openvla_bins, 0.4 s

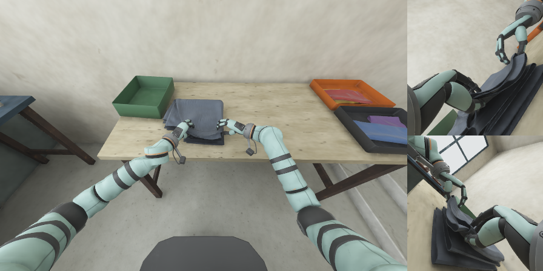R 76 -24 616, -57 20 80, -63 -73 -26, 14, tips 13 26 105, 18 52 106, 3 52 106. L -58 -27 613, 34 -4 94, -33 93 16, 14, tips 13 -26 104, 18 -53 106, 3 -52 105. Base. Head 0 40. Camera 1320, 0 -64 -77

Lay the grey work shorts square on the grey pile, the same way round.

128 126 127 128 128 128 92 128 128 128 128 128 128 128 130 128 129 126 127 128 128 128 90 128 129 128 128 128 128 128 126 128 128 128 128 128 128
